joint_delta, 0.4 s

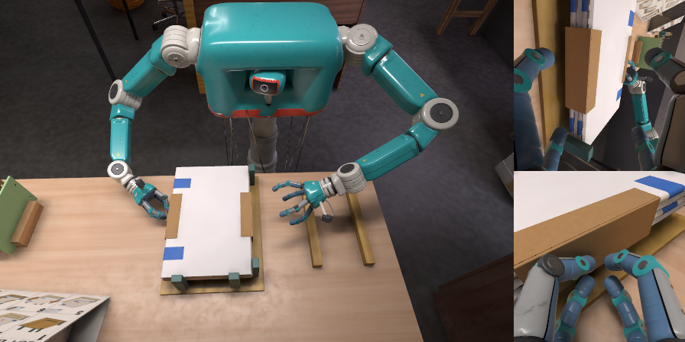R joints -11 50 -10 91 -48 44 -142, 394 -364 57, 62 73 -29, 40 -61 -68, 17, tips 0 -14 122, 16 0 123, 0 16 123, -16 0 123. L joints 64 50 -84 103 -53 14 -14, 441 27 164, 14 -88 -46, 76 -21 62, 106, tips 0 60 123, 59 0 123, 0 -60 123, -60 0 123. Torso joints 573. Base. Camera 854 -97 955, -57 5 -82, 6 100 2

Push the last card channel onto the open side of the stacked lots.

R484556534501514518529513t500491501i506500500m500506500r494500500 L500500500500500500500501t500500500i501500500m500499500r500500500 B500500500
